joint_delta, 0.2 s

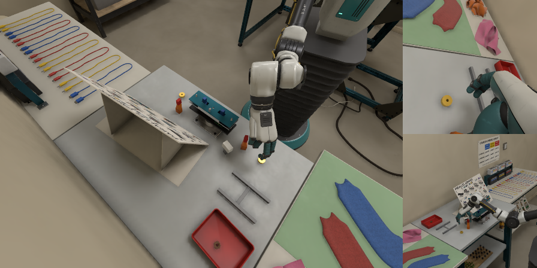R joints 64 -3 63 17 -88 -28, 704 -143 89, 0 -1 -100, 82 57 0, 73, tips 15 3 125, 24 91 125, 6 91 125, -10 40 66, -21 39 59. Torso joints 249. Base. Camera 1043 -207 630, -46 -20 -87, -43 90 2

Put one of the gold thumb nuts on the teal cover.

R521485409534548426501t500500500i500500500m500500500r500500500l500500500 B500500500
